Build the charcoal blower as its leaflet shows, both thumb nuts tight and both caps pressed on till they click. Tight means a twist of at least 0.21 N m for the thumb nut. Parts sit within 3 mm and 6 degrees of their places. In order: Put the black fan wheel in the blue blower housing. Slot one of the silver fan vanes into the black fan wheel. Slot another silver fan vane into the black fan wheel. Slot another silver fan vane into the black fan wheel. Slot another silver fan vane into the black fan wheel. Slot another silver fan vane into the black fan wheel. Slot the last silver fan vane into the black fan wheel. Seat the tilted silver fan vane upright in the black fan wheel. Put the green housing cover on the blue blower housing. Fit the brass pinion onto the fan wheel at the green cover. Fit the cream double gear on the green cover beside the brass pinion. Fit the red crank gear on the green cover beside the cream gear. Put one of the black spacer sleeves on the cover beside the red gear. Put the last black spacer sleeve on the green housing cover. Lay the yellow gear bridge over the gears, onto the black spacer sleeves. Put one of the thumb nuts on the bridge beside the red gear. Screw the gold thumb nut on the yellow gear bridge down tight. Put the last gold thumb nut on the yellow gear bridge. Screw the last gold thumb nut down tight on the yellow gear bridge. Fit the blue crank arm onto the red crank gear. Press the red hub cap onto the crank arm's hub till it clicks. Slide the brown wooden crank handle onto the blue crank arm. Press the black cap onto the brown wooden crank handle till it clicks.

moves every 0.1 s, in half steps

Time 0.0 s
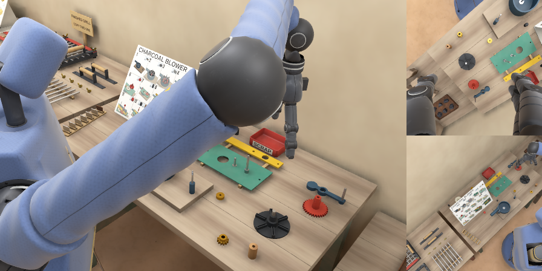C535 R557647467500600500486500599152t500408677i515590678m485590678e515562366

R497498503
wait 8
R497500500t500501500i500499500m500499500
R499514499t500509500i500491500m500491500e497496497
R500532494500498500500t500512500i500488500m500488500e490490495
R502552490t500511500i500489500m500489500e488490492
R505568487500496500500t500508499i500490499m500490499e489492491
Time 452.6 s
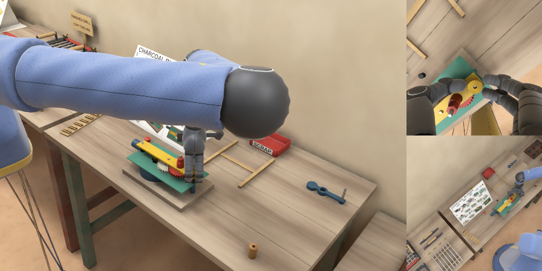C535 R500700485500600500504500400031t500473658i515526660m485526660e522580386

R496498501500444500500
R496496501500478500500
hold
hold
Rt500504500i500496500m500495499
Rt500505500i500495500
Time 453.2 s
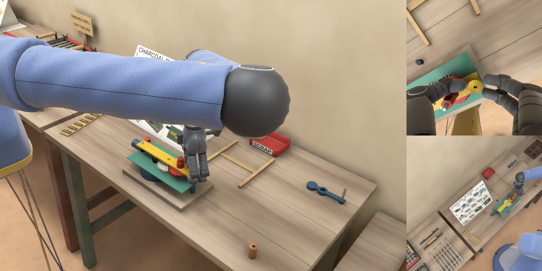C535 R500701485500600500529500404030t500473658i515525660m485526660e522579386

Rm500495499
Rt500503500i500495500m500501500
Rt500497500i500495500m500501500
Rt500497500
Rt500499500i500500499m500499500
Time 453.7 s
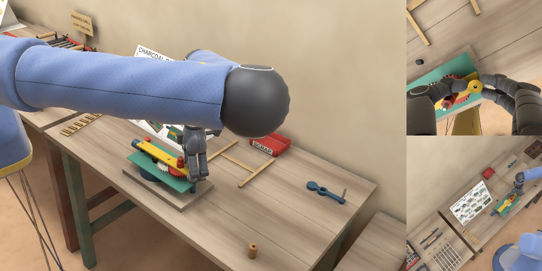C535 R500701485500600500529500404023t500476658i515519660m485524660e522579386

R499498501t500503499i500499499m500497499
Rt500506498i500497498m500495498
Rt500506498m500494498
Rt500505498i500496498
R499498501m500494498
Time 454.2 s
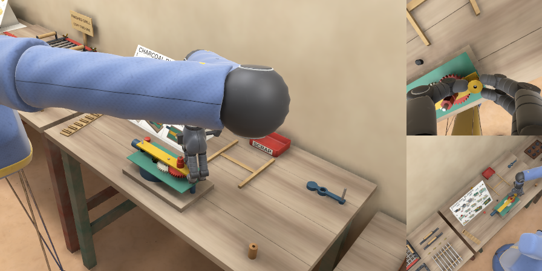C535 R500701485500600500529500404020t500478658i515518659m485524660e522580386

Ri500496499
R499498501m500494498
hold
hold
R499500501501504499500
R499498501501528499500
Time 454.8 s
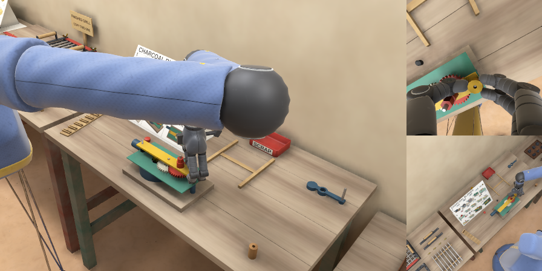C535 R500701484500600500526500403020t500479658i515518659m485523660e522580386

R499498501500552500500
R499498501500566500500
R500498500500568500500
R500498500500568500500
R499498499500568500500
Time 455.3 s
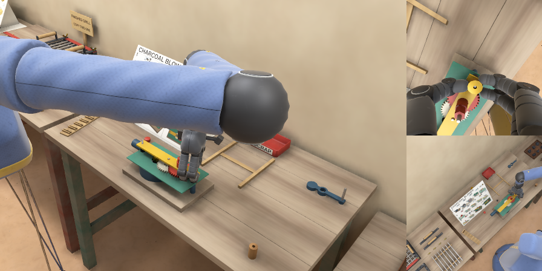C535 R500701485500600500467500406019t500479657i515517659m485523660e522582385

R499498499501568499500
R500498500501568499500
R500498500500568500500m500494497
R497500500500568500500t500505499i500497499m500492497
R497498500500570500500m500490496
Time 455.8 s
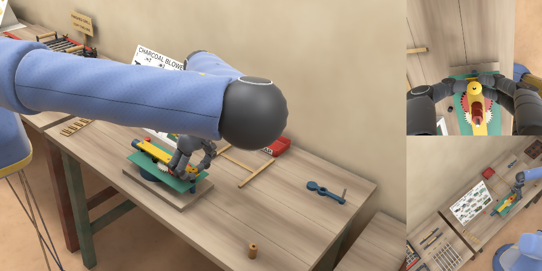C535 R500701484500600500418500442019t500479657i515515659m485528662e522584384

R499498501500570500500t500504499m500489496
R497498503500486500500
hold
Rm500485494
hold
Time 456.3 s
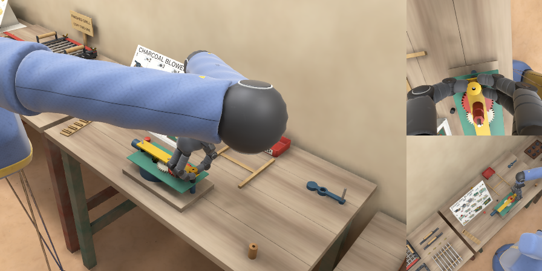C535 R500701484500600500418500442019t500479658i515514658m485527662e522585384

hold
R497496506t500502499m500491496e500488503
R498492510t500501500m500498499e501478507
Rt500499500i500501500m500501500
R497494508500494500500t500498500i500502500m500502500
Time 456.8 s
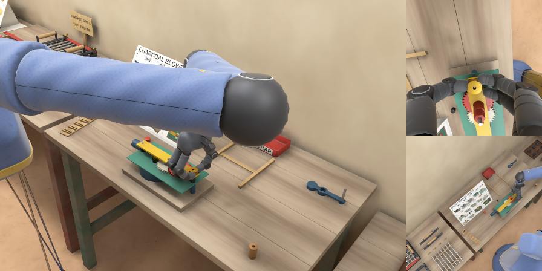C535 R500701484500600500418500442021t500479658i515516659m485529663e522583385

R497494506500470500500t500496500i500503499m500503499e500484503
R497494506501442499500t500496499i500503499m500503499e498482504
R496496504501424499500t500497500m500501500e499490501
R494496503500418500500m500498500e499500499
R496496501500416500500e499498501
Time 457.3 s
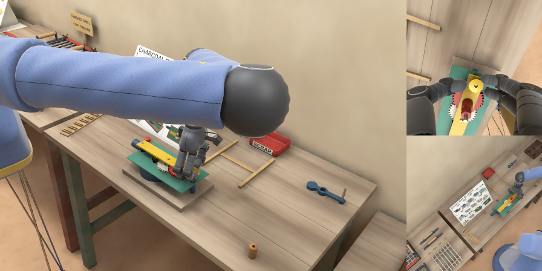C535 R500700485500600500464500407029t500474658i515521659m485530662e522579386

R496498501500416500500e499500499
R496496501500416500500i500498499e499498499
R494498500500418500500i500498499m500499500e499500496
R496496501500440500500i500497499
hold
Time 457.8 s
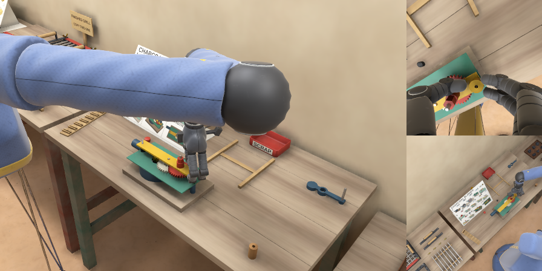C535 R500700485500600500528500404028t500474658i515521659m485529662e522578387

hold
Ri500497499
Ri500497499
hold
Ri500497499
hold
Ri500496499
hold
Rt500501501i500499501m500496499
R496498498t500504500i500501501m500493498
R497498497i500502501m500493498
R497498497t500504500m500494499
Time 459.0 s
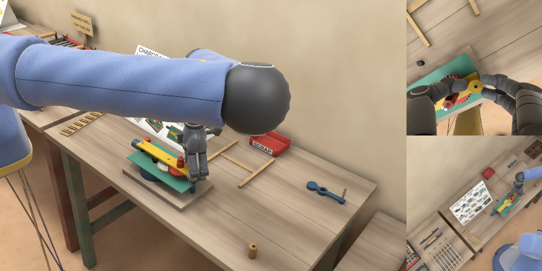C535 R500700485500600500527500404024t500476658i515520659m485524661e522578387

Rt500503501m500495500
R497498500499526499500t500498500m500495500
R499498499499564499500m500495500
R499498499500590500500t500500499m500499500e498506491
R500496500501596499500t500504499i500498500m500499499e496504490
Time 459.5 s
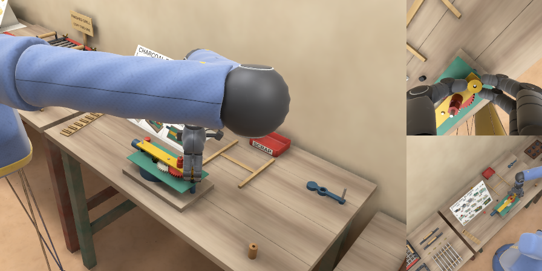C535 R500700484500600500489500401021t500476658i515522660m485518660e522579386

R499496501501596499500t500507498i500496499m500498498e498506491
R497498500500594500500i500495498m500496497e499506493
R499496499500596500500t500505498m500496498
R499498499500594500500t500506498i500496499m500495499
R499496499500596500500t500506497i500497499m500496499
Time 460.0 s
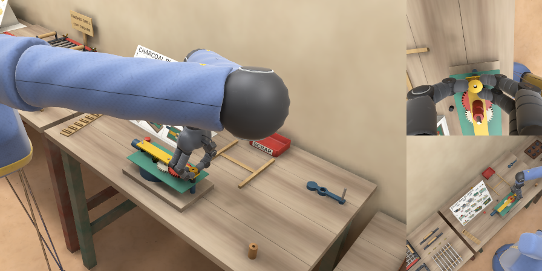C535 R500700485500600500417500445016t500479658i515519659m485517659e522581386

R496496498500594500500e497506494
R496498498500568500500i500497499e497500497
Re497504494
R496496498500506500500
hold
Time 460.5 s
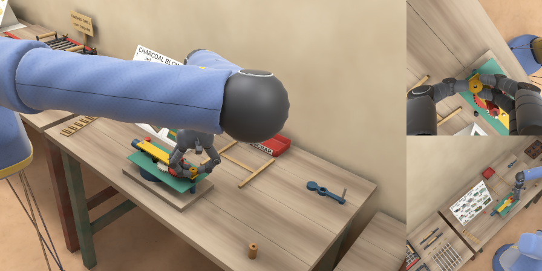C535 R501700485500600500401500490016t500479658i515519659m485517659e522581385

hold
Rt500504498i500498499m500497499
Rt500501500i500499500m500499500
Rt500499500i500501500m500501500
Rt500498500i500503500m500503500
Rt500497500i500504500m500504500
Rt500495500i500506500m500507500
Rt500490501i500507500m500510500
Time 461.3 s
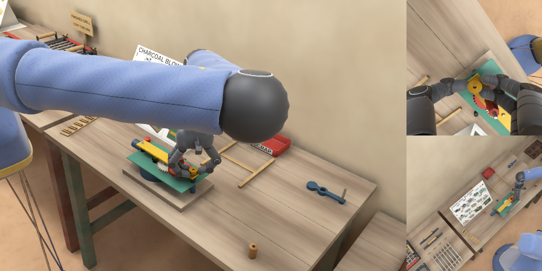C535 R500700484500600500401500490024t500475659i515523659m485521660e522581385

Rt500493499i500506500
Rt500497499
hold
Rt500501500
hold
R496498501500488500500
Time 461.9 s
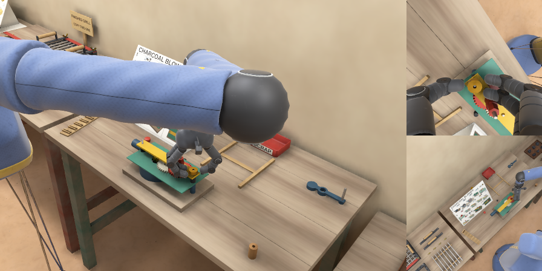C535 R500700484500600500401500489036t500470658i515528660m485529660e522581385

R497498503500454500500
R497498503499422499500e501496501
R497496500499406499500e500494500
R496496501500404500500e499494496
R496496501500406500500e499498493
